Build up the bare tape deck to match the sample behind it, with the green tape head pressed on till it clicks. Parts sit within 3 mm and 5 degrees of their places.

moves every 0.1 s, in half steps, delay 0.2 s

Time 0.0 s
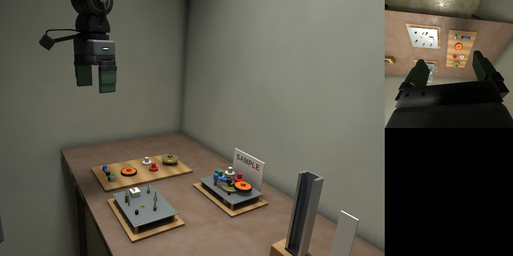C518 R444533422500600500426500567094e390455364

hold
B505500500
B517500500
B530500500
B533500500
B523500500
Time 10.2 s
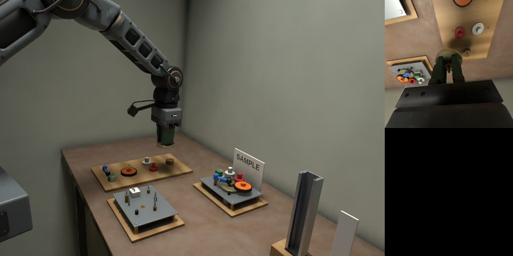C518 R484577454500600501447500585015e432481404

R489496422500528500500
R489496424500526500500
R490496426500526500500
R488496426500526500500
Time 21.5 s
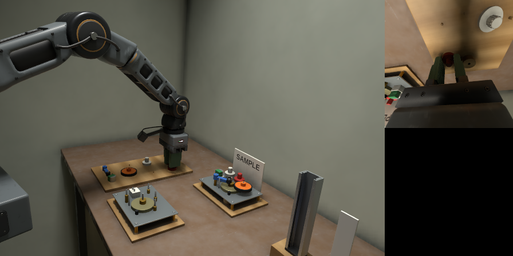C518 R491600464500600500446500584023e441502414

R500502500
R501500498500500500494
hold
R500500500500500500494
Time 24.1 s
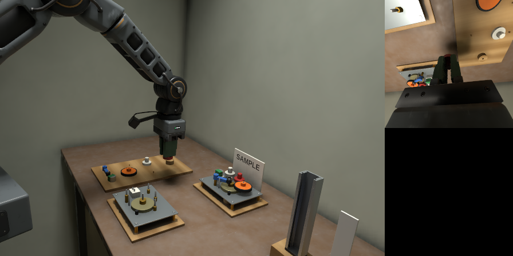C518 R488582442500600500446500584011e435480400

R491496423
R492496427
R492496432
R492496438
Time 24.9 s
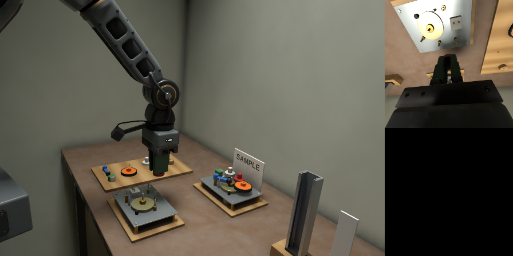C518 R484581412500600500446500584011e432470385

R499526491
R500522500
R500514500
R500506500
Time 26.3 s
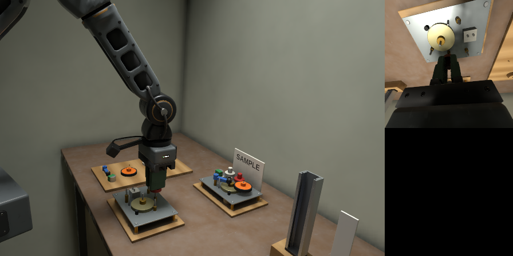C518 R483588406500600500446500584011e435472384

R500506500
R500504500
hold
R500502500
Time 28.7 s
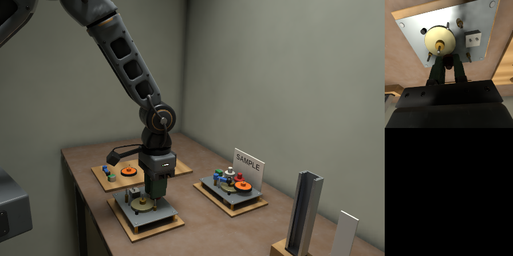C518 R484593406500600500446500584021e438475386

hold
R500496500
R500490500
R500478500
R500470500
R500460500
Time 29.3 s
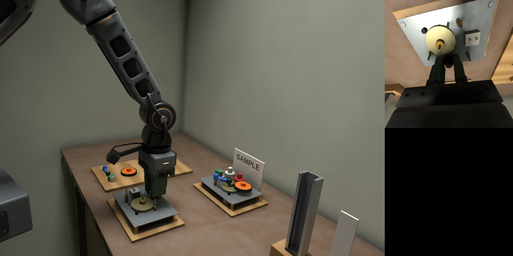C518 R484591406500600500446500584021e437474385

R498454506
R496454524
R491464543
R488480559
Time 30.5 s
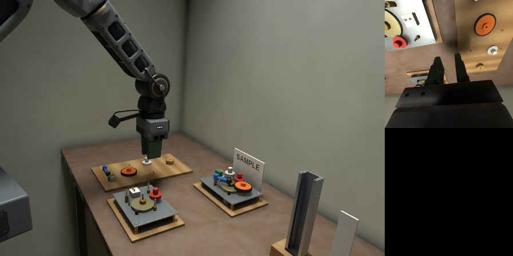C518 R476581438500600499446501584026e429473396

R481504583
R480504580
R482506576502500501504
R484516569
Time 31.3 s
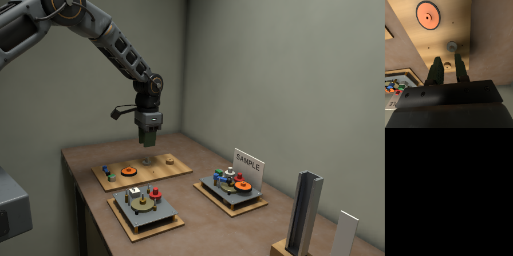C518 R469586469500600500446500584030e427486414

R498536499
R498524499
R498514499
R500506500
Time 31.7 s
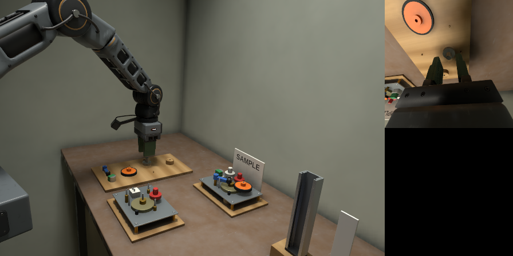C518 R468594470500600500446500584030e429491417

hold
hold
R501504498
R502508501500500500497
R502512501
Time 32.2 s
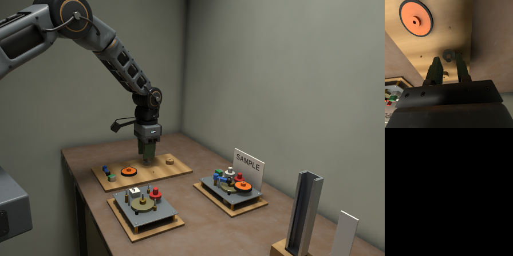C518 R468595470500600500446500584030e429492418

R500516500
R501518498
R502518501500500500496
R502514501
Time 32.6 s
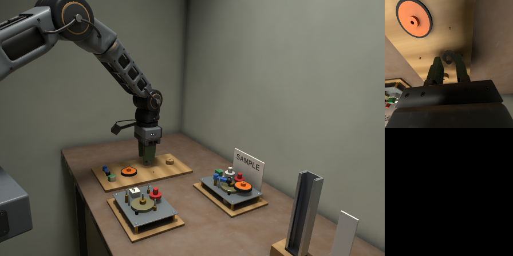C518 R468598470500600500446500584027e430493418

R500510500
hold
hold
R500500500500500500494
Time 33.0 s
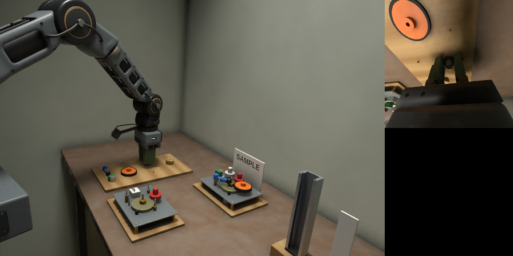C518 R469601470500600500446500584023e431495419

hold
R500500500500500500494
hold
R500500500500500500496
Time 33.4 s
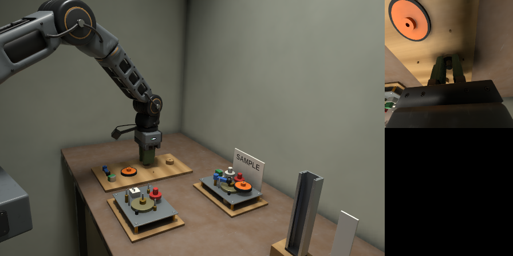C518 R469601470500600500446500584017e431495419

hold
hold
hold
R500494500
R500488500
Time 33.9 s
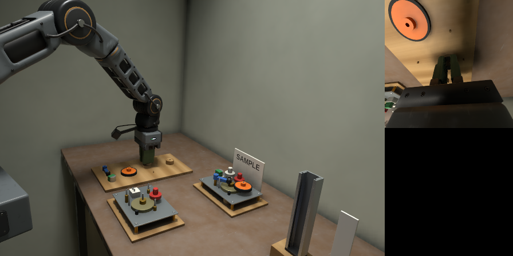C518 R469601470500600500446500584011e431495419

R500478500
R500470500
R500458500
R501452498
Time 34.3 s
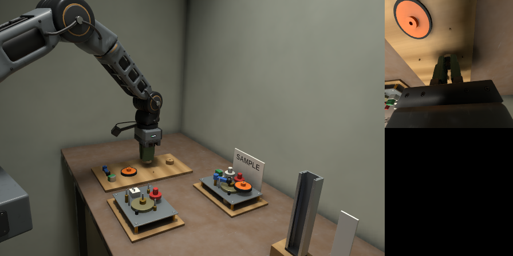C518 R469598470500600500446500584011e430494418

R503446491
R504448478
R506458458
R511474438
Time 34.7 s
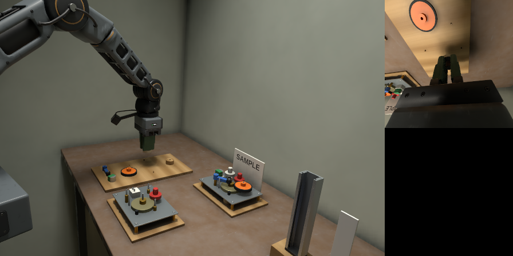C518 R469587469500600500446500584011e428488415

R513486426
R513492422
R512496419
R514496418
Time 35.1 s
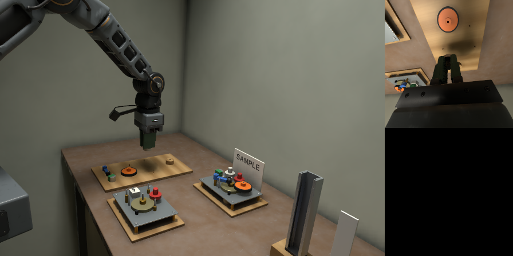C518 R471582456500600500446500584011e427480408

R514496418
R513496420
R512496424
R511496426
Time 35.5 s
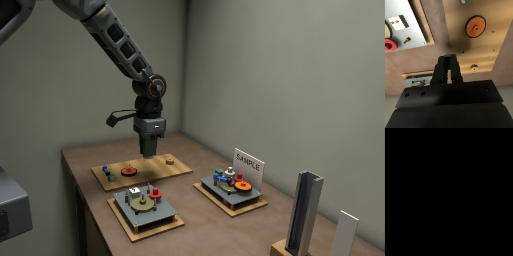C518 R474581439500600500446499584011e428474399

R510496429
R511498434
R509504444
R506514453
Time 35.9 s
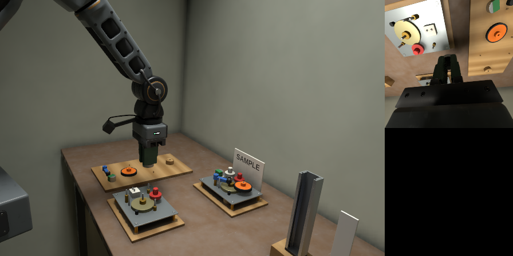C518 R477581422500600500446500584011e428469389

R504524472
R501528490
R501524498
R500516500
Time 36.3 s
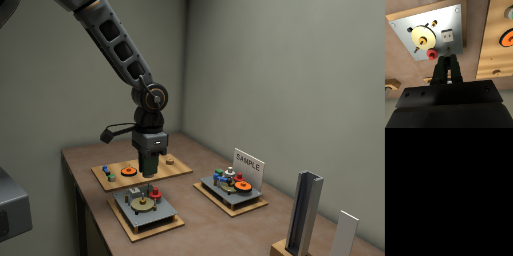C518 R478584415499600500446500584011e430470387

hold
hold
hold
R501502503
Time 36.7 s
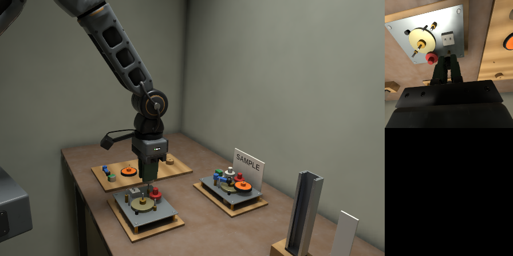C518 R478587415500600500446500584011e432471388

R501504503
R502506501
hold
R500502500
hold
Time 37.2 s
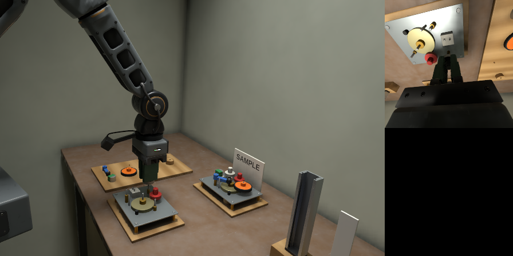C518 R478588415500600500446500584011e432472389

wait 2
R500502500
R500504500
R502504501
R503506499
R501506498
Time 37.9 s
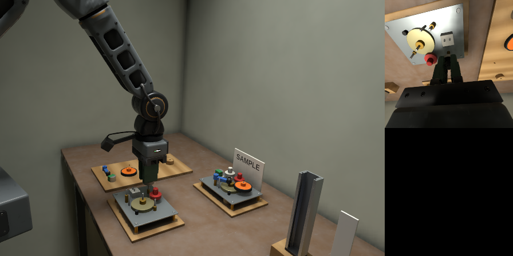C518 R478589415500600500446500584011e433472389

R500508500
hold
R500504500
hold
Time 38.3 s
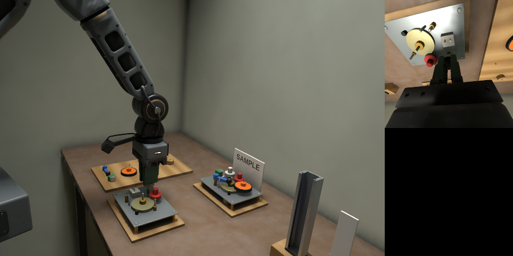C518 R478590415500600500446500584011e433473389

hold
hold
R500502500
R500506500
R500510500
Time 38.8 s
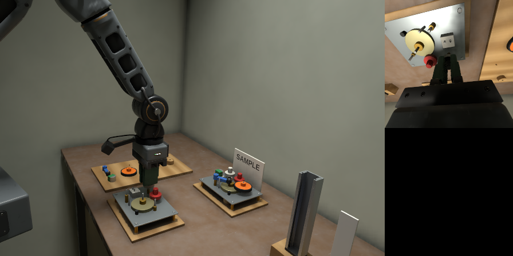C518 R478590415500600500446500584011e434473389

R500512500
R500510500
R500508500
hold
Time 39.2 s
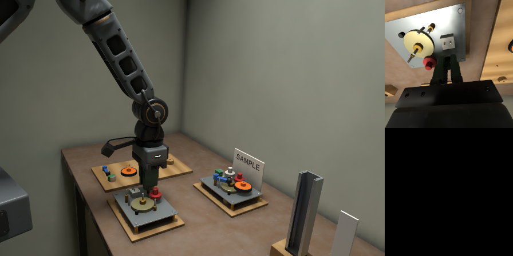C518 R478592415500600500446500584011e435474390

hold
hold
R500502500500500500515
R500502500500500500510
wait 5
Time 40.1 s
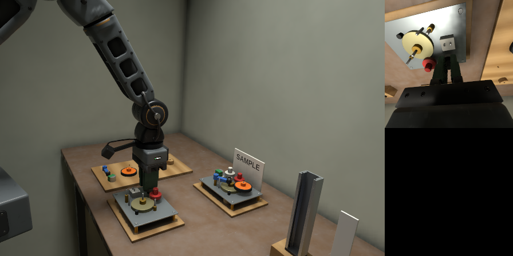C518 R478593415500600500446500584011e435475390

hold
hold
hold
R500492500
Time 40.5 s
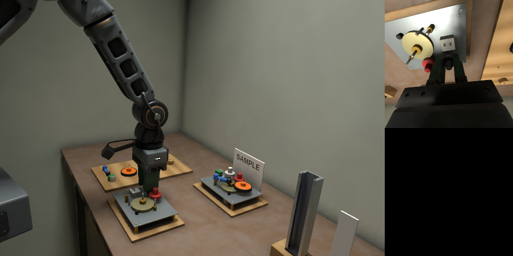C518 R478593415500600500446500584021e435475390

R500484500
R500470500
R499458502
R497446509
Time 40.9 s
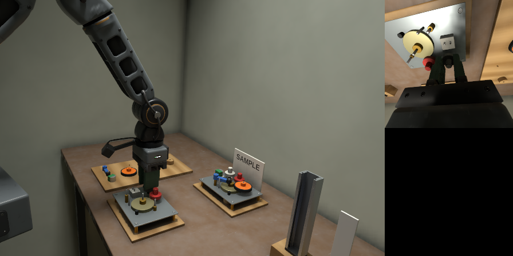C518 R478592415500600500446500584021e434474390

R489446519
R477464541
R464486561500500500503
R458500576
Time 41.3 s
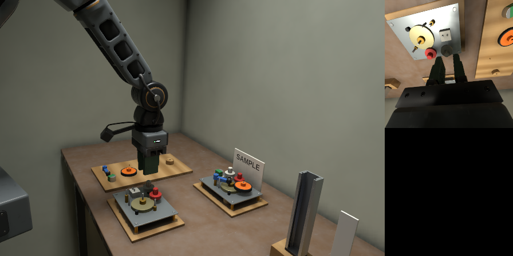C518 R477581417500600500446500584021e428469387

R455506580500500500505
R455510580
R457512580
R458514578
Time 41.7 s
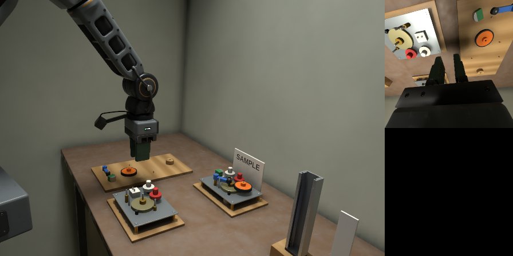C518 R467580434500600500446500584026e423470396

R460518571502500501504
R469534551
R482552532
R493556514
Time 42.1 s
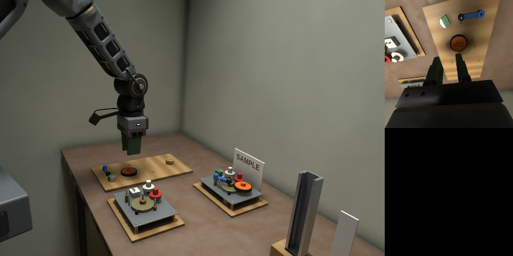C518 R460583448500600500446500584030e422473402

R498548506
R500534500
R501520498
R501510498
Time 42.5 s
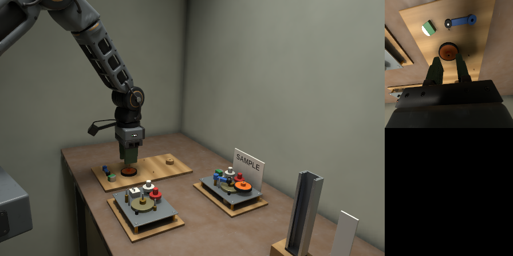C518 R457594452500600500446500584030e424479409

hold
R500500500
hold
hold
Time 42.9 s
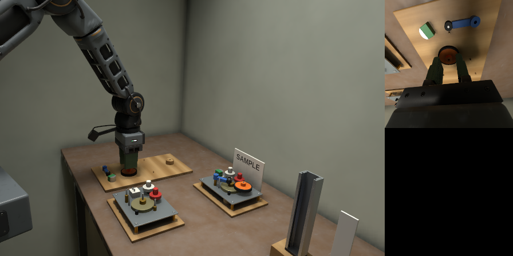C518 R457597452500600500446500584030e425480410

R500504500500500500497
R500510500
R500516500
R502518501
R502516501500500500497
R502510501
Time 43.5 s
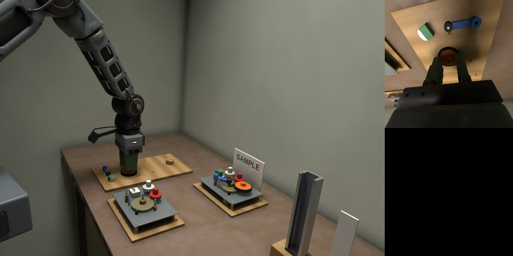C518 R457598452500600500446500584027e426481411

R500506500
hold
hold
R498500499500500500494
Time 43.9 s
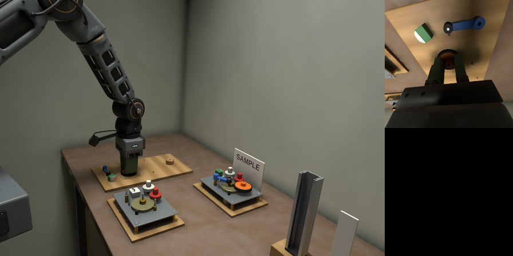C518 R457601452500600500446500584024e426483412

hold
R500500500500500500494
hold
R500500500500500500495
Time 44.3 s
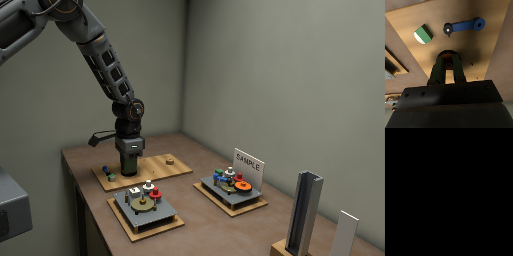C518 R457601452500600500446500584018e426483412

hold
hold
hold
R500496500
R501490498
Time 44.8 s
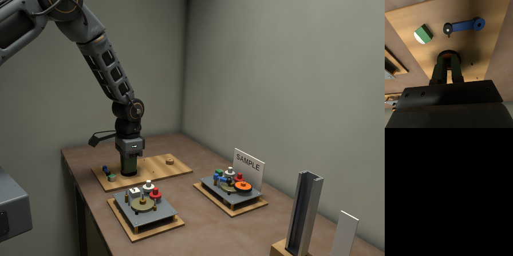C518 R457601452500600500446500584013e426483412

R500480500
R502472501
R502464501
R500458500
